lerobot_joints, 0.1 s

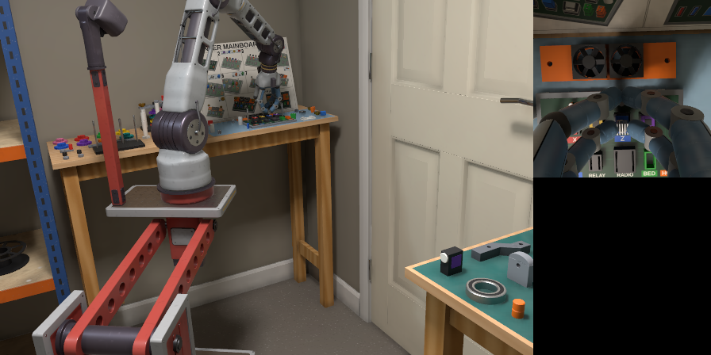R joints 23 21 104 18 48 21, 855 -166 902, 23 15 -96, 56 -83 1, 0, tips 18 -6 146, 18 7 146, -18 12 147, -18 -12 147. Torso joints 262. Base. Camera -1076 -506 1272, 93 17 -32, 16 -98 -6
{"j1.pos": 23.1, "j2.pos": 20.8, "j3.pos": 103.9, "j4.pos": 18.3, "j5.pos": 47.6, "j6.pos": 21.1, "grip.pos": 0, "thumb_x.pos": 18.4, "thumb_y.pos": -6.5, "thumb_z.pos": 146.1, "index_x.pos": 18.4, "index_y.pos": 6.7, "index_z.pos": 145.9, "middle_x.pos": -18.4, "middle_y.pos": 12.0, "middle_z.pos": 147.5, "ring_x.pos": -18.4, "ring_y.pos": -12.0, "ring_z.pos": 147.1, "t1.pos": 261.6, "forward.pos": 0.0, "left.pos": 0.0, "turn_left.pos": 0.0}

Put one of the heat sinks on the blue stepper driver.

{"j1.pos": 23.1, "j2.pos": 21.1, "j3.pos": 104.2, "j4.pos": 18.4, "j5.pos": 46.9, "j6.pos": 21.0, "grip.pos": 0, "thumb_x.pos": 18.4, "thumb_y.pos": -4.6, "thumb_z.pos": 145.6, "index_x.pos": 18.4, "index_y.pos": 3.2, "index_z.pos": 144.7, "middle_x.pos": -18.4, "middle_y.pos": 4.7, "middle_z.pos": 145.0, "ring_x.pos": -18.4, "ring_y.pos": -4.8, "ring_z.pos": 144.7, "t1.pos": 261.6, "forward.pos": 0.0, "left.pos": 0.0, "turn_left.pos": 0.0}
